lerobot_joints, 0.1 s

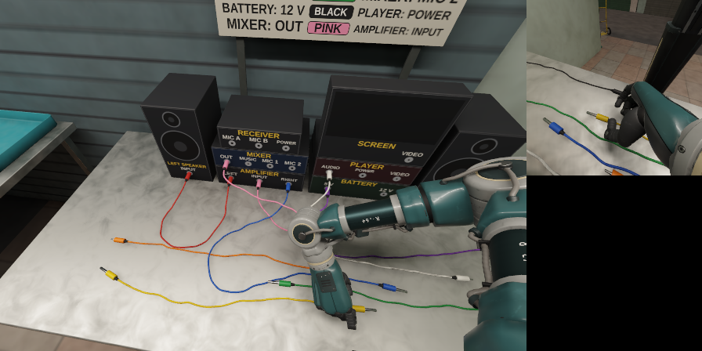R joints 79 41 -121 113 -80 93 89, 269 -218 48, -6 -53 -84, -99 11 0, 13, tips 17 27 106, 17 67 108, 7 43 74, -10 40 66, -22 39 59. Torso joints 713. Base. Camera 132 -8 653, 67 -3 -74, -5 -100 0
{"j1.pos": 79.4, "j2.pos": 41.2, "j3.pos": -120.6, "j4.pos": 112.9, "j5.pos": -79.7, "j6.pos": 93.2, "j7.pos": 89.4, "grip.pos": 14, "thumb_x.pos": 17.4, "thumb_y.pos": 26.9, "thumb_z.pos": 106.4, "index_x.pos": 17.3, "index_y.pos": 67.1, "index_z.pos": 107.5, "middle_x.pos": 6.6, "middle_y.pos": 43.3, "middle_z.pos": 73.9, "ring_x.pos": -9.9, "ring_y.pos": 40.2, "ring_z.pos": 66.0, "little_x.pos": -21.6, "little_y.pos": 39.2, "little_z.pos": 59.5, "t1.pos": 713.1, "forward.pos": 0.0, "left.pos": 0.0, "turn_left.pos": 0.0}

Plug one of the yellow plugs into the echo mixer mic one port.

{"j1.pos": 78.6, "j2.pos": 41.3, "j3.pos": -120.5, "j4.pos": 111.8, "j5.pos": -79.6, "j6.pos": 92.5, "j7.pos": 89.0, "grip.pos": 14, "thumb_x.pos": 16.6, "thumb_y.pos": 27.0, "thumb_z.pos": 106.3, "index_x.pos": 17.2, "index_y.pos": 66.6, "index_z.pos": 107.9, "middle_x.pos": 6.6, "middle_y.pos": 43.8, "middle_z.pos": 73.6, "ring_x.pos": -9.9, "ring_y.pos": 40.3, "ring_z.pos": 65.5, "little_x.pos": -21.4, "little_y.pos": 39.2, "little_z.pos": 59.5, "t1.pos": 713.1, "forward.pos": 0.0, "left.pos": 0.1, "turn_left.pos": 0.0}
